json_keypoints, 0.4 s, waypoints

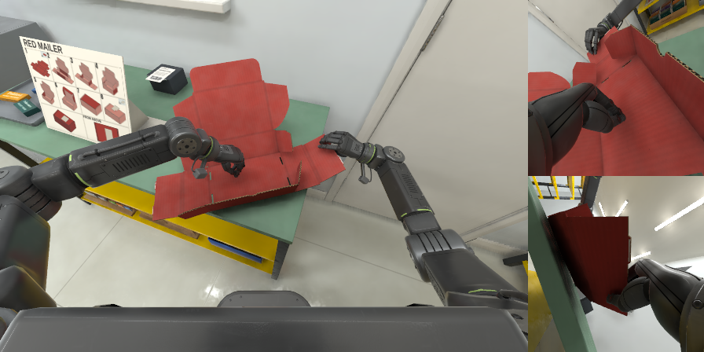R 575 -189 821, 53 76 -37, -25 56 79, 0, tips 13 33 104, 17 42 105, 3 43 105, -9 40 100, -23 40 91. L 477 86 803, 0 0 -100, -42 91 0, 0, tips 12 -40 102, 18 -39 104, 6 -42 105, -10 -42 103, -23 -72 92. Base. Head 0 54. Camera 126 0 1282, 58 0 -81, 0 -100 0
{"right": {"points": [511.4, -279.8, 865.0, 578.0, -194.3, 812.6, 572.9, -183.1, 828.4], "thumb": [13.0, 32.8, 104.0], "index": [17.4, 42.5, 104.7], "middle": [2.7, 42.6, 104.6], "ring": [-9.4, 40.1, 100.1], "little": [-22.9, 39.5, 91.4]}, "left": {"points": [477.0, 85.2, 922.8, 473.2, 94.8, 802.8, 481.6, 76.6, 802.8], "thumb": [11.8, -40.4, 102.0], "index": [18.1, -39.0, 104.4], "middle": [5.9, -41.8, 105.0], "ring": [-10.2, -42.1, 102.5], "little": [-23.2, -72.3, 92.1]}, "base": [0.0, 0.0, 0.000], "head": [-0.001, 0.949]}

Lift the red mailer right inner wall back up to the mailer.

{"right": {"points": [511.3, -279.8, 865.1, 578.1, -194.4, 812.6, 573.0, -183.1, 828.3], "thumb": [14.2, 62.8, 87.9], "index": [15.3, 18.3, 89.6], "middle": [3.8, 42.6, 104.6], "ring": [-9.9, 38.4, 99.2], "little": [-23.0, 40.6, 91.5]}, "left": {"points": [473.4, 80.9, 900.2, 469.5, 90.5, 780.3, 477.9, 72.3, 780.2], "thumb": [18.2, -68.9, 82.2], "index": [15.0, -21.5, 93.6], "middle": [4.0, -30.8, 98.8], "little": [-23.2, -71.3, 92.1]}, "head": [-0.003, 0.948]}
